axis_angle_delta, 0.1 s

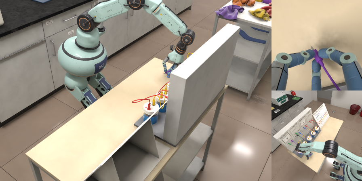R 506 26 34, -33 -13 -94, 91 23 -35, 11, tips 0 -13 145, 13 5 145, -12 6 144. Base. Camera 994 -1332 984, -36 70 -61, 88 48 2

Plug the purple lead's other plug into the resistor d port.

position: 0.0 0.0 1.0; gripper: 0.0; thumb: 0.0 0.1 0.0; index: -0.5 -0.2 -0.2; middle: 0.4 -0.1 -0.2
